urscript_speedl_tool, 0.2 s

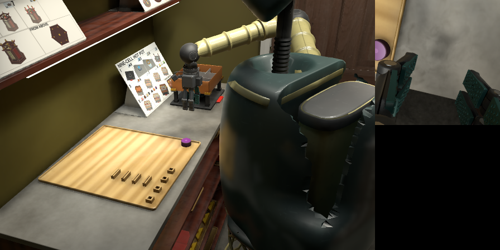R -3 684 1474, 0 100 0, 35 0 93, 62. Base. Camera 828, -1 47 88, 100 3 0

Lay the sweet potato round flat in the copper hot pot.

speedl(in_tool([-0.032, -0.224, 0.060, 0.00, 0.00, 0.00]), a=5)
rq_move(114)
set_base([0.000, 0.000, 0.00])
